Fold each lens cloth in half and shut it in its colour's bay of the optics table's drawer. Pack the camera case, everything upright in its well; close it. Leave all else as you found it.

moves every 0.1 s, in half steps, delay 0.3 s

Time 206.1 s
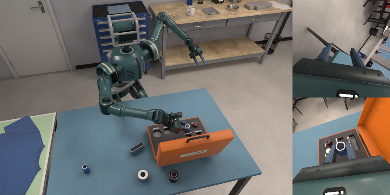C544 R563729427581557512514501401029e450700446 L616738597550571450550429450060e532663662

R547538512
R522542504500500498500
R506538501
R498532498
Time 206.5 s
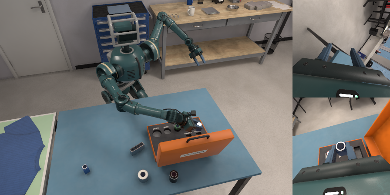C544 R579733431580558517520501402029e468704454 L616738597549571450550429450060e532663662

R498526500
R498520500
R500516500
R500512498
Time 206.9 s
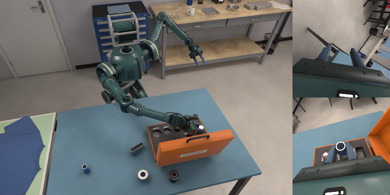C544 R581741431580557517520501402029e469709454 L616738597549571450550429450060e532663662

R500506500
hold
hold
hold
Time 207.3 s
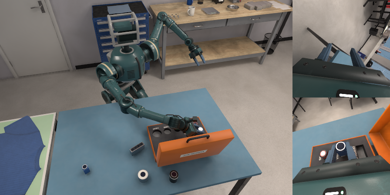C544 R581744431580557517520501402029e469710455 L616738597549571450550429450060e532663662

R500500500
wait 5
R500502502
R500506502
R500508500
R502510500
R502510500
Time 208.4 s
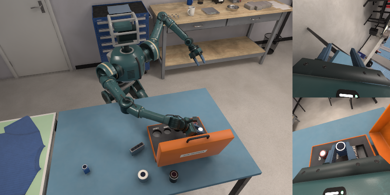C544 R581744431580557517520501402029e469710454 L616738597549571450550429450060e532663662

R500512500
R500510500
R500510500
R500510500
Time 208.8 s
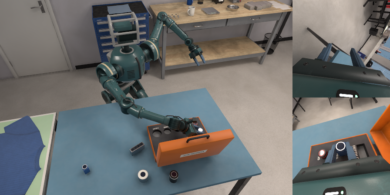C544 R581746431580557517520501402029e469712455 L616738597549571450550429450060e532663662

R500510500
R500510500
hold
hold
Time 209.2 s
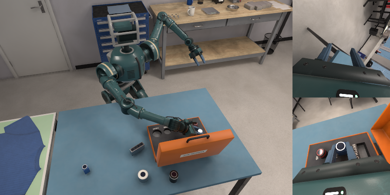C544 R581749431580557517520501402029e470713455 L616738597549571450550429450060e532663662

hold
R500502500500500500515
R500502500500500500509
hold
hold
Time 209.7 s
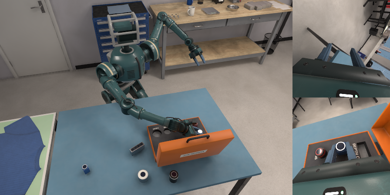C544 R581750431580557517520501402029e470713455 L616738597549571450550429450060e532663662

hold
hold
R500472500
R498444498
R498434498
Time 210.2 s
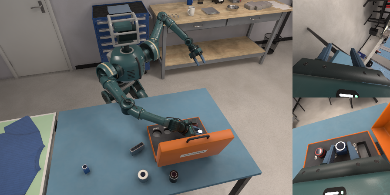C544 R581750431580557517520501402038e470714455 L616738597549571450550429450060e532663662

R498446500
R498468500
R498488500
R500500500
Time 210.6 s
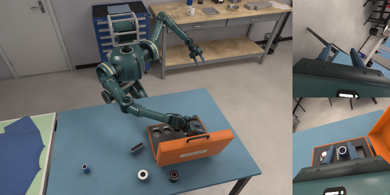C544 R581738431580557517520501402038e469707454 L616738597549571450550429450060e532663662

hold
R498500500
R479496492500504502500
R456492486500510502504
R431490478500514500500
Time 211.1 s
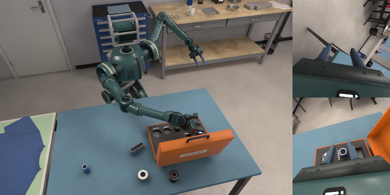C544 R581737431580557517520501402038e468707454 L616738597549571450550429450060e532663662

R413492475500516500500e398470458
R401492471500518502500e388464467
R399488473502518502500
R403490473502518502500
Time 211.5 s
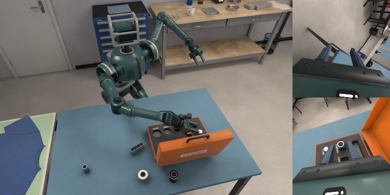C544 R567735427581558509510501401042e451702446 L616738597549571450550429450060e532664662

R405492474500518502500
R403490473500520502500
R401488473502520502504
R403490473501518504500
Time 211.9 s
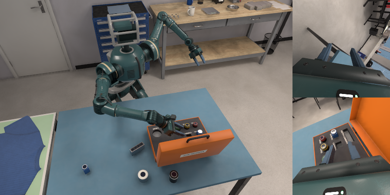C544 R546733421581559497496501400042e429696443 L616738597549571449550429450060e533663662

R403492473499518504500
R403492471500518502500
R404488469502518502500
R401488471502520502500
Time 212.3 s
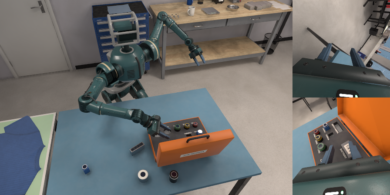C544 R525731415579560486482501402046e410694445 L616738597549571449550429450060e533663662

R401488475500520502500
R401492473500518502500
R404498469502518502500
R404502467502518502500
